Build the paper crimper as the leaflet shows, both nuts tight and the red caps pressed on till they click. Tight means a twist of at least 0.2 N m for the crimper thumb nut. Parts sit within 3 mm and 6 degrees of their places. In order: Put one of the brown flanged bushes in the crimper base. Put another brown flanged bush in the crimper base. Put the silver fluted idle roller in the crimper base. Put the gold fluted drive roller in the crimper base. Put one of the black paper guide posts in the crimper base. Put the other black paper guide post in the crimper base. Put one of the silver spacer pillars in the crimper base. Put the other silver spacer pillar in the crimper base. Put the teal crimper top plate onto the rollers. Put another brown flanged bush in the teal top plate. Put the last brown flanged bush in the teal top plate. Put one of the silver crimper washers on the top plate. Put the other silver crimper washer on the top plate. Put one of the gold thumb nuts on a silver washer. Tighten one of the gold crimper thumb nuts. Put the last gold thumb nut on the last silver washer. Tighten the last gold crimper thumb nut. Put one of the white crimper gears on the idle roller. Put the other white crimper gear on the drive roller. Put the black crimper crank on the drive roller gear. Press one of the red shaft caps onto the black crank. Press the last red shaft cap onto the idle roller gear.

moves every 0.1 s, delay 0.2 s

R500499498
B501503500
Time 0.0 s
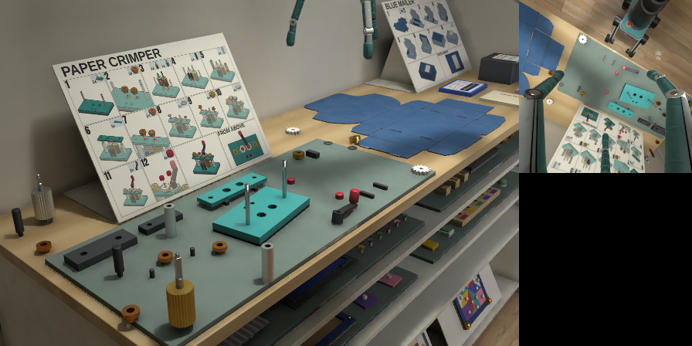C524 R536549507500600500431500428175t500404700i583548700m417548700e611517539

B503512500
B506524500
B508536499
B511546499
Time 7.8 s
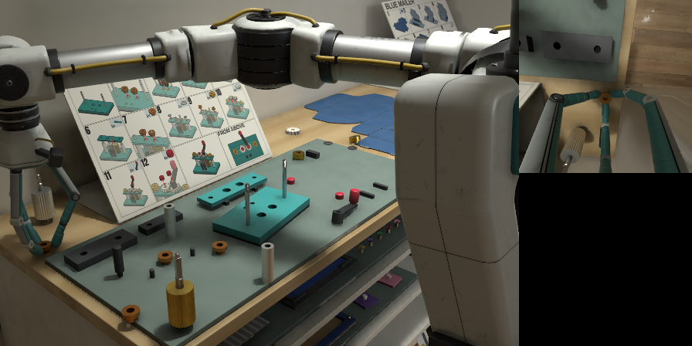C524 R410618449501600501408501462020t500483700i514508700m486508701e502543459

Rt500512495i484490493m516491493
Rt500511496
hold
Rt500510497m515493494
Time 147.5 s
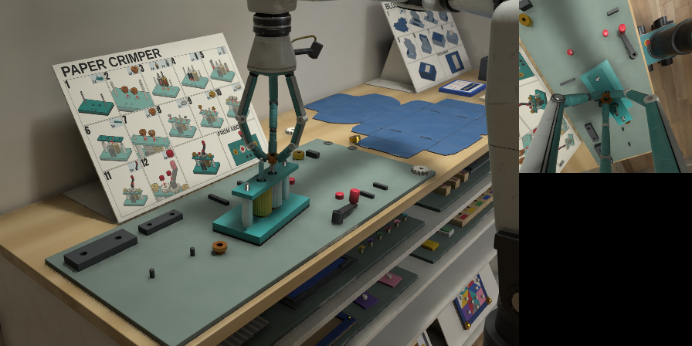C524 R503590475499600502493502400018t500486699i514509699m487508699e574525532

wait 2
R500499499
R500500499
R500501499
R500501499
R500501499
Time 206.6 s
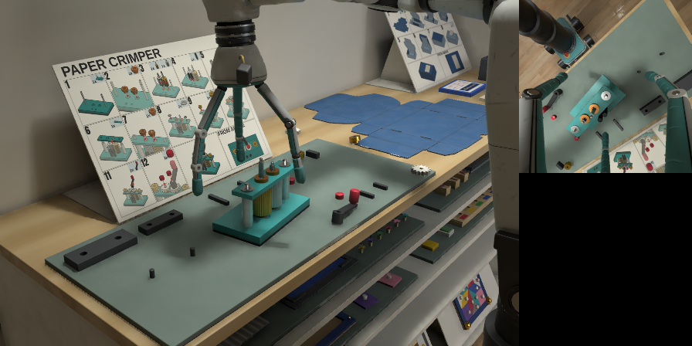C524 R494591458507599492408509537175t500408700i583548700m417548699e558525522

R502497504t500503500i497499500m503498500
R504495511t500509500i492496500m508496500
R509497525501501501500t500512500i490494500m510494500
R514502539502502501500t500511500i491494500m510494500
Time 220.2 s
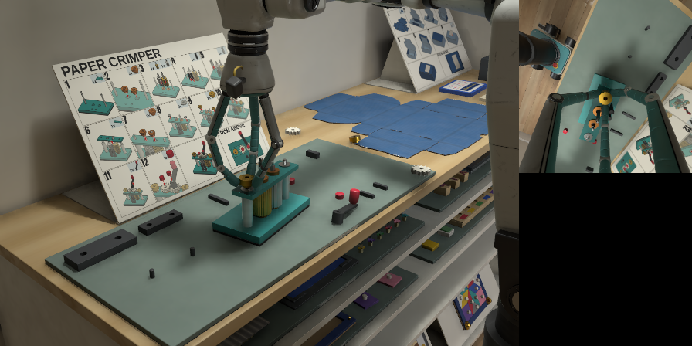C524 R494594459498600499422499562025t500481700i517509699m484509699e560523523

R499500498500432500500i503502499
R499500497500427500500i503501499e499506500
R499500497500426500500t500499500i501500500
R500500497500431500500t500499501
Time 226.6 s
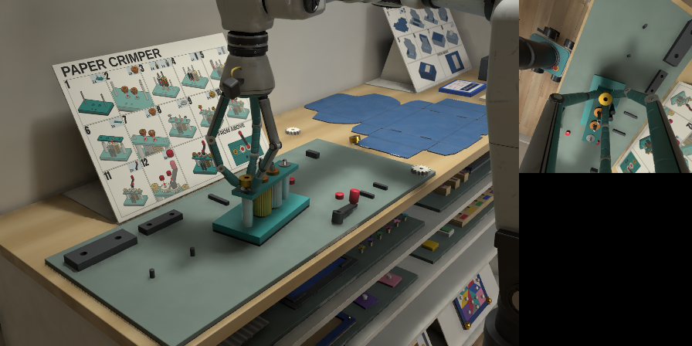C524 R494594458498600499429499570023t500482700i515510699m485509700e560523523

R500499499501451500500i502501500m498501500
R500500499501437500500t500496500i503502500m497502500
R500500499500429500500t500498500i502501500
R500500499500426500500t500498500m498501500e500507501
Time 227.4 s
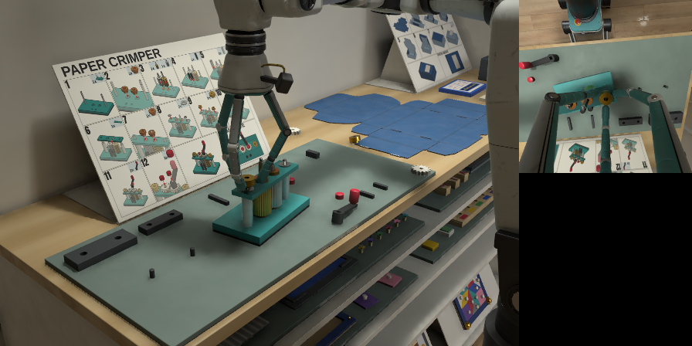C524 R493594459500600498409499458032t500477699i519512699m481512699e559527523

hold
hold
hold
Rt500502500i499499500m502499500
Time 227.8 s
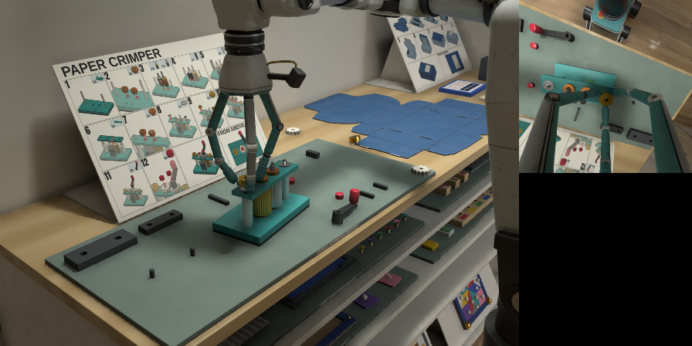C524 R493594459500600497422499437033t500477699i520512699m480512699e559527523

R500499498500503500500t500504500i497498500m504498500
R500499498500511500500
R500499498500523500500t500504500i497498500m504498500
R500499499501541500500t500504500i497498500m504497500
R500499499501557500500i497498501m504497500e502494501
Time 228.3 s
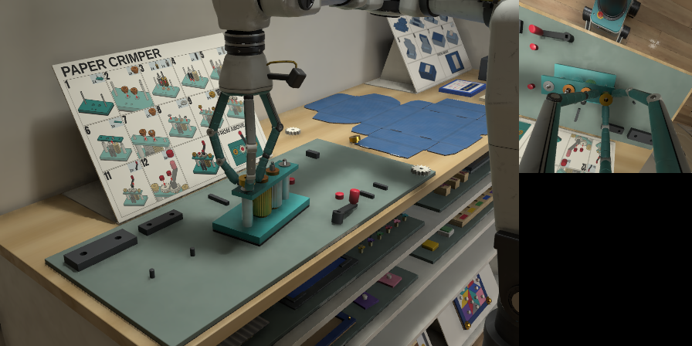C524 R493594459500600497418499443027t500481699i517510699m483510700e559527523

R500499498500568500500t500499500i501500500m501499500
R500499498500572500500t500505498i492497497m507495497
R500500499500574500500t500511496i484494494m514491494e502493501
R500500499500571500500t500515495i481490493m519487492
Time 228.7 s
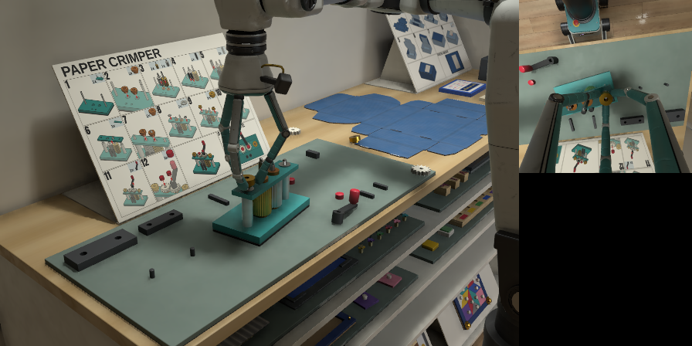C524 R494594459499600498400499502024t500482699i517509700m485510700e560525523

R500499499500551500500m517487492
R500499499500529500500m516487493
hold
hold
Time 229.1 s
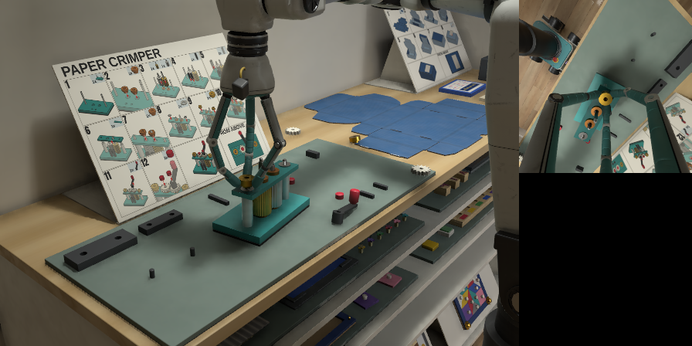C524 R494594458498600499426499567020t500483699i515508699m488510699e560523523

hold
hold
R500499499500499500500t500507498i491495497m508493497
R500499499500496500500t500501500i500500501m500500501
R500499499500488500500t500499500i501501500m499501500
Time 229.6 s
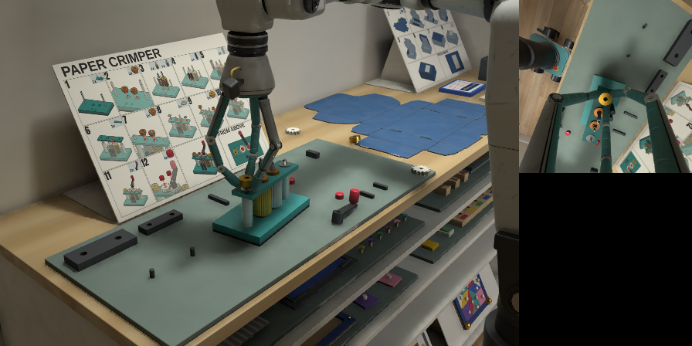C524 R494594458498600499430499571020t500483699i515508699m488509699e560523523

R500499498500477500500t500499500i501501500m499501500
R500499499501460500500t500498499i501501499m499501499
R500499499500444500500t500498500i502501500m498501500e501504501
R500499499500432500500t500497500i503501500
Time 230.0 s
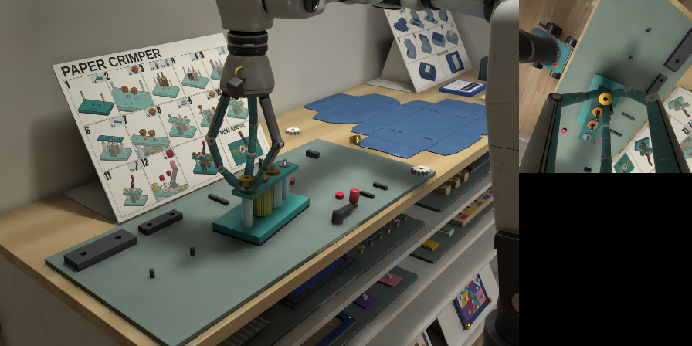C524 R494594458498600499419499559025t500481699i517509699m486511699e560524523

R500499498500427500500i502500500m497501500
R500500498500426500500i501501500m496501500
R500500498500429500500t500499500
R500500498500449500500e499503499
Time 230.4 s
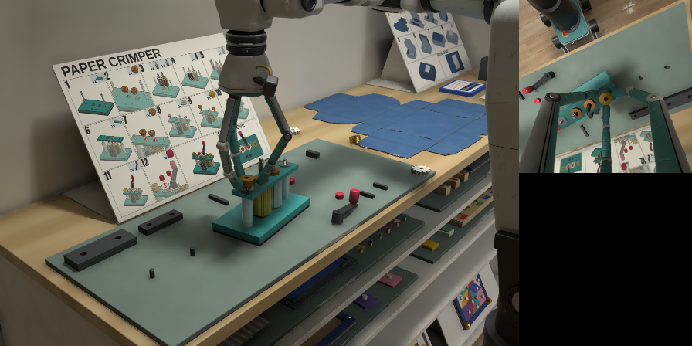C524 R493594459499600498401499488030t500478699i520510699m483512699e559526523

Ri501501500m499500500
R500499498500489500500
hold
hold
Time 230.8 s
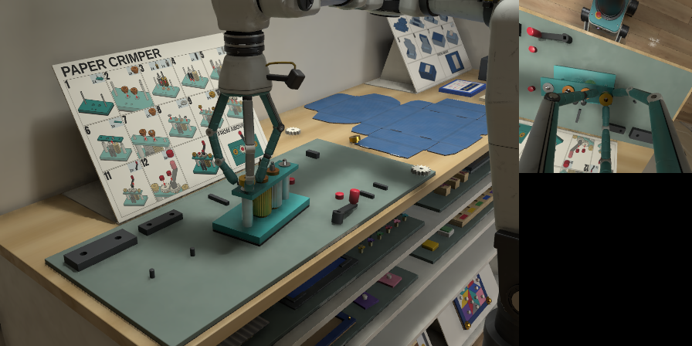C524 R493594459501600497421499438033t500477699i520511699m480512699e559527523

R500499499
hold
R500499499501501500500t500503500i496498500m504497500
R500499499501502500500
R500499499500507500500t500503500
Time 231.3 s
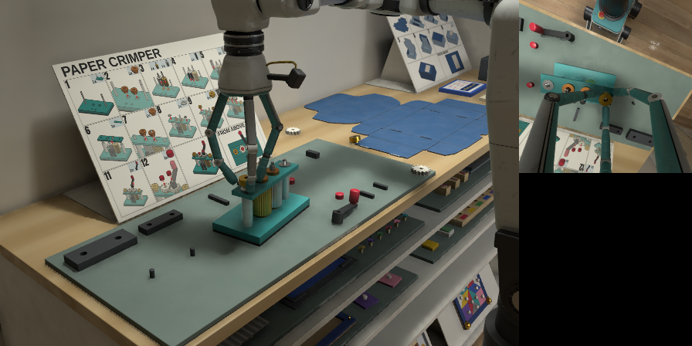C524 R493594459501600497422499437032t500478699i520511699m481512699e559527523

R500499498500516500500t500503500i497498500m504497500
R500499498500531500500t500503501i497498501m504497500
R500499498500549500500t500503501i496498501m500499500
R501499498500563500500t500501500i497499499m504498499
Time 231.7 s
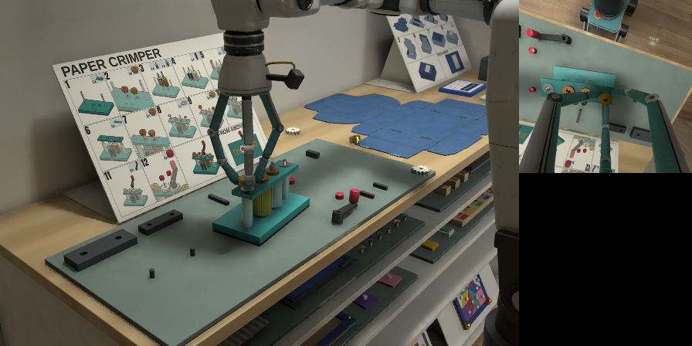C524 R493594459500600498413499450024t500482699i516509699m485509700e559526523

R501499498500571500500t500507497i490496496m510494496e503494502
R500499499500574500500t500511496i485494494m516490494
R500499498500574500500t500509497i486496495m514490495
R500498498500562501500t500509497i484495494m515489494
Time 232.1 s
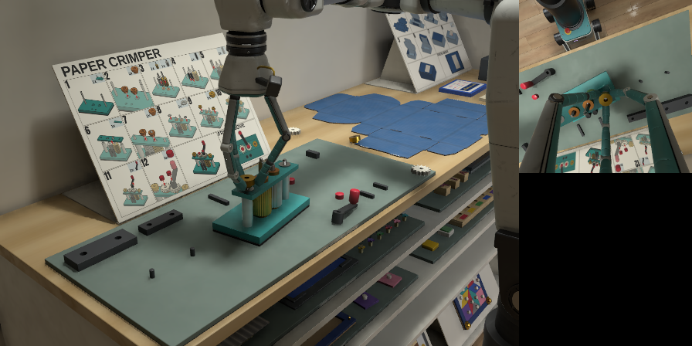C524 R494595458499600498403499523021t500484699i516507699m486510699e560525523

R500498498501540501500t500511496i482495493m516488493
Rt500509497i484496495m514489494
R500498499500506500500t500508498i486498496m513490495
hold
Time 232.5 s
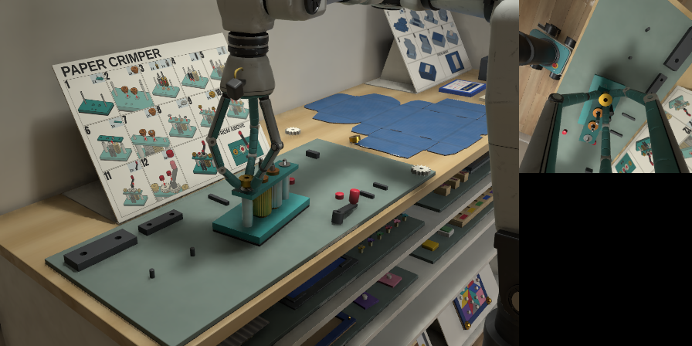C524 R494595458497600500429498570020t500484699i515507699m486509699e559524523

hold
Rt500508497m513490495
hold
hold
R501498499
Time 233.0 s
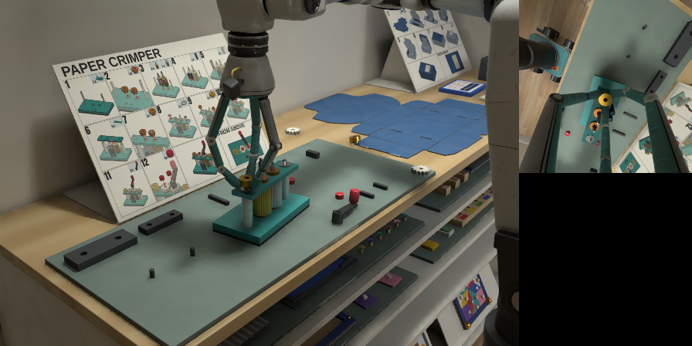C524 R494594458498600499429499571021t500483699i515507699m485509700e560524523

hold
Ri486499496
Rt500509497i484498495m514490494
Rt500510497i482497494m516488493
Rt500512496i481495493m518487492
Rt500509497i485496495m514490494
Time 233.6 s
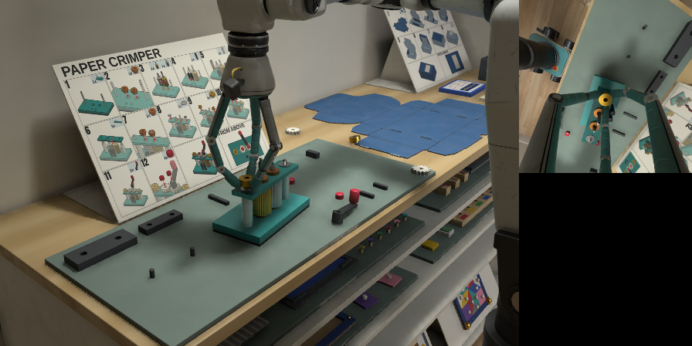C524 R494594458497600499429499571021t500484698i515508699m485509699e560524523

R501498499500499500500t500503499i495499498m505497498
R501498500500497500500t500499500i501500500m499500500
R501498500500489500500t500498500i501501500m499501500
R501499500501478500500t500498500i501501500m498501500
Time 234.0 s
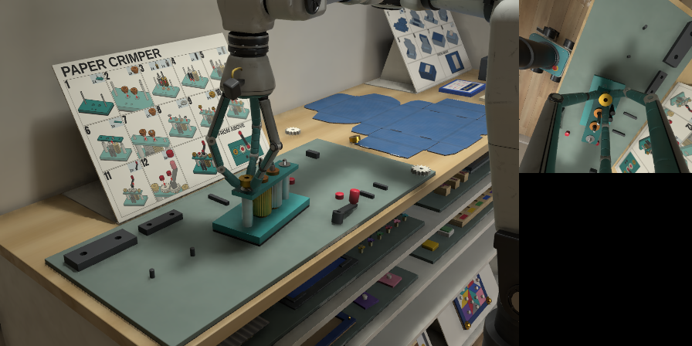C524 R494594458497600499428499570022t500483698i516508699m485509700e560524523

R500499500501460500500t500498500i501501500m498501500e501502501
R500499499501443500500t500497500i502502500m497502500
R499499499500432500500
R500499499500427499500t500499500i502501500m498501500
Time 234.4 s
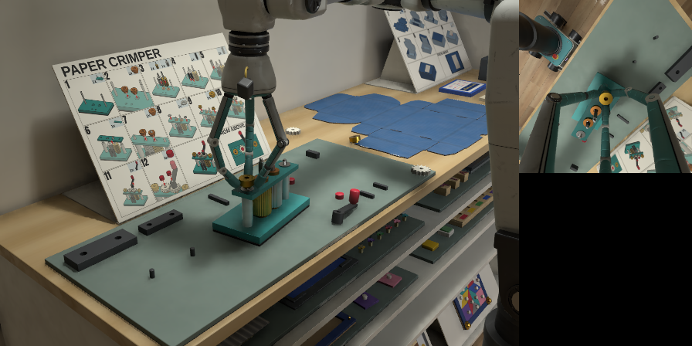C524 R494594459498600499408498538028t500480699i518510699m482510700e560524523

R499499499500426499500i501501500m498501500
R499499498500429500500t500499501i501501500e498504499
R500499498500449500500
R500499498
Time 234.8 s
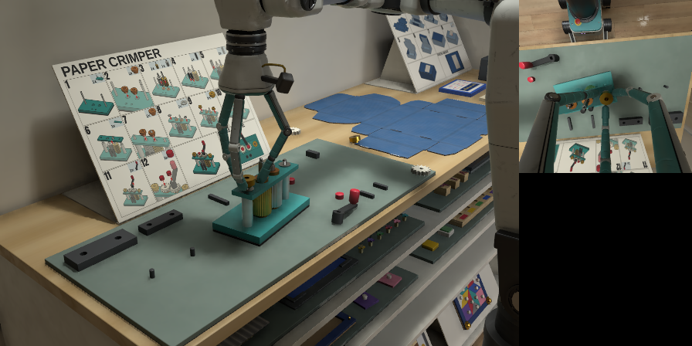C524 R493594459500600498409499458033t500478699i520511700m480512700e560527523

R501499498501489500500t500499500
hold
hold
R500499499500500500500
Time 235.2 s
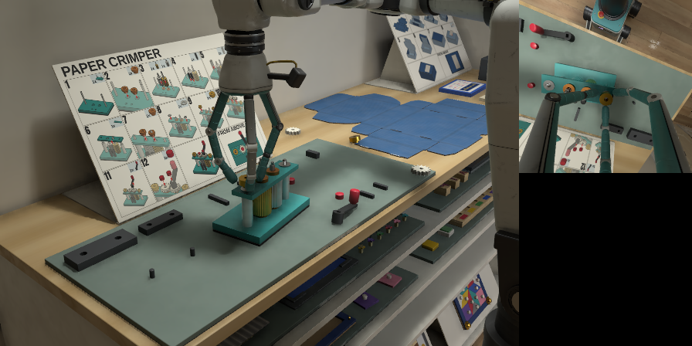C524 R493594459500600498422499437034t500477699i520511700m479512700e559526523

hold
R500499499500501500500t500505500i495498500m505497500
R500500499500502500500
R500500499500507500500t500505500i496498500
R500500499500516500500t500505500i500499500m505497500
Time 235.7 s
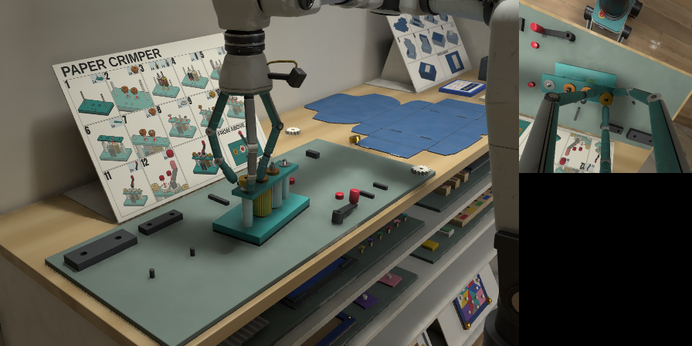C524 R493594459500600498422499437029t500479699i518511700m482511700e559526523

R500499499500531500500t500505500m501499500
R500499498500549500500t500505500
R501499498500563500500t500503499i493497498m506495498
R501499498500571500500t500509496i485493495m513492495e503492501
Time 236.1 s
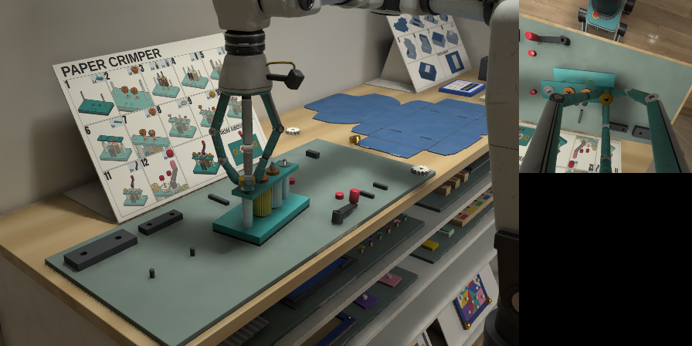C524 R493594459500600498410499456024t500484700i518509700m484510700e560526523

R500499498500574500500t500514494i479489492m520489492
R499499498500575500500t500515494i479489492
R499499498500562500500t500514495
R498499499500539500500t500512496i481491493m516492494
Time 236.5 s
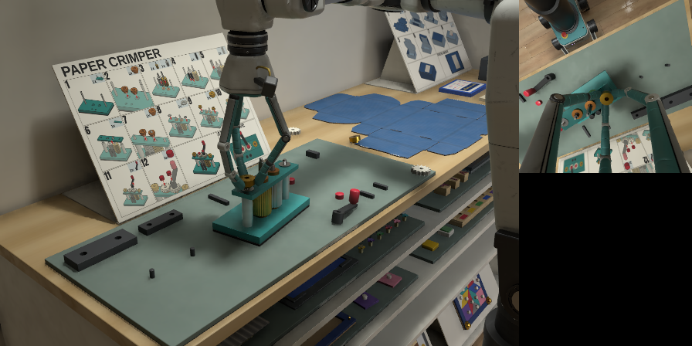C524 R494594459499600498406499533020t500485699i517509699m487507699e560524523

Rt500514495i479490492m518492493
hold
hold
hold
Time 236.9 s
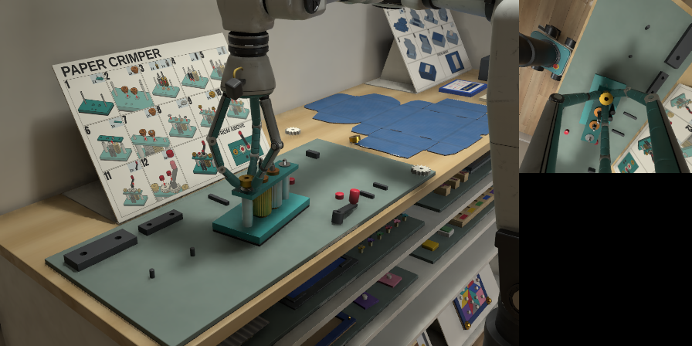C524 R494595458498600499429500570020t500485699i516508699m487507699e560523523

R500499499
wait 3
R500499499
hold
Ri480489492m518493493
hold
Rt500513496i481490493
R499499499t500506498i491495497m508497497
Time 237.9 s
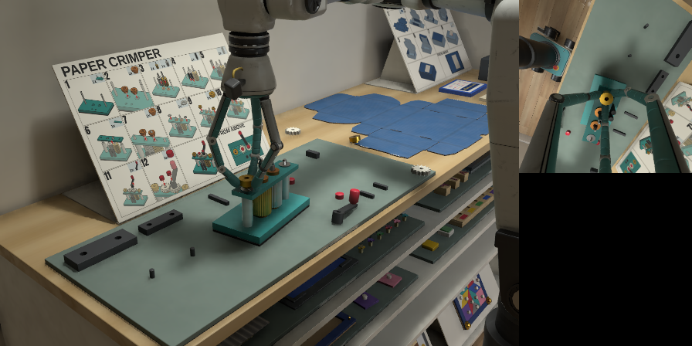C524 R495595458498600499429499570020t500485699i517508699m487507699e560523523

R498498499500499500500t500499500i500501500m499500500
R498498499500493500500i501501500
R498498499500483500500t500499500i501501500m499501500
R499498499500467500500t500499500i502501500m499502500
R500499499500449500500t500498500i503502500m498503500
R500499499500436500500t500497500m497503500
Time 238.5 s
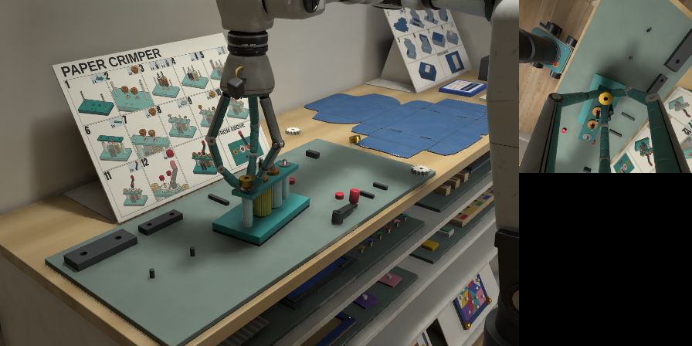C524 R494594459498600499418499558025t500481699i518509699m484508699e560524523

R500499499500429500500t500498499i501501500e501504501
R499499499500426501500t500498500m497502500
R500500499500426500500
R500500499501440500500t500498501
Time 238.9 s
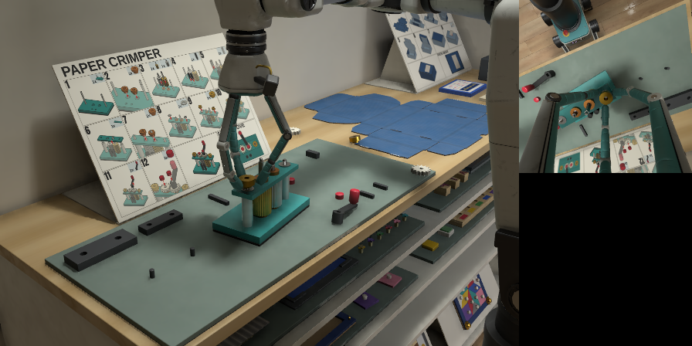C524 R493594459499600498401499486032t500479699i520511699m481511699e560526523

R500500499501463500500i500501500
hold
hold
hold
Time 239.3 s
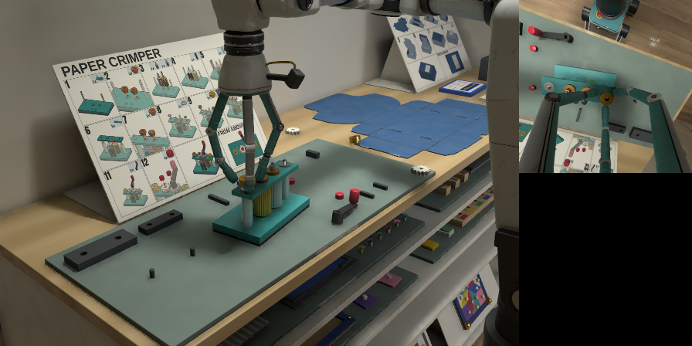C524 R493594459500600498421499438034t500477699i520512699m480511699e559527523

hold
R500499498500501500500t500503500i497498500m503499500
R500498498500503500500t500505500i496498500m504498500
R500498498500511500500t500505500i496498500m504498500
R500499498500522500500t500505500i496498500m504498500
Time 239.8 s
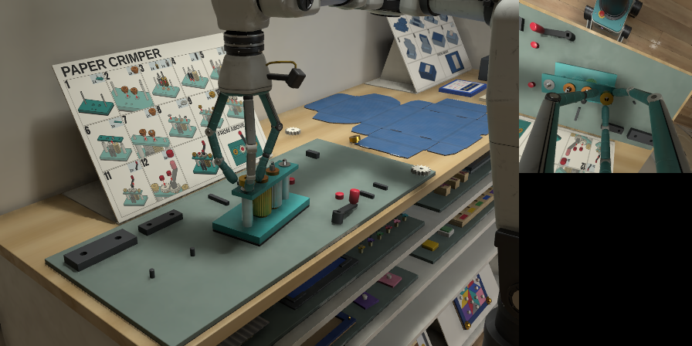C524 R493594459500600498421499438029t500480699i518510699m482511699e559527523

R501499498500541500500t500505500i499500500m504498500
R501499498500557500500t500500499m504498500e503494502
R501499497500568500500t500502499i497499499m501499499
R500499497500572500500t500507498i489495497m507494497
